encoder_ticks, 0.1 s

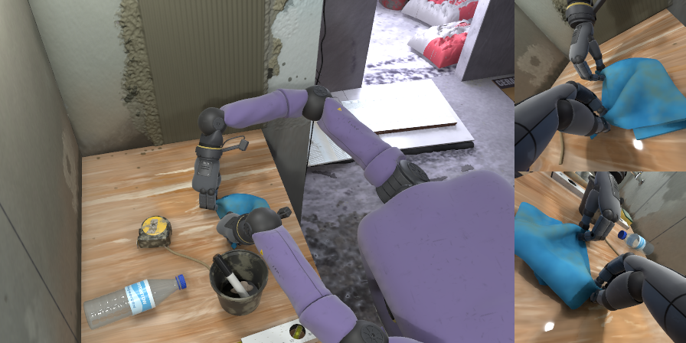R joints -40 113 65 86 129 -70 -50, 579 -384 16, 0 1 -100, 46 89 1, 0, tips 17 37 106, 26 51 106, 7 51 106. L joints 122 -19 -90 56 93 -55 26, 542 -254 18, -6 -9 -99, -58 82 -4, 0, tips 17 -36 107, 26 -50 107, 7 -50 107. Torso joints 144. Camera 668 429 933, -17 -69 -71, -97 24 0
1589,3332,2782,3024,3521,1249,1480,0,17,37,106,26,51,106,7,51,106,3433,1828,1024,2685,3111,1419,2344,0,17,-36,107,26,-50,107,7,-50,107,144

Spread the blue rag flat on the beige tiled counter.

1590,3330,2780,3026,3517,1248,1481,0,21,69,87,26,30,94,7,39,101,3432,1828,1023,2686,3112,1416,2343,0,21,-72,87,26,-27,94,7,-35,100,143
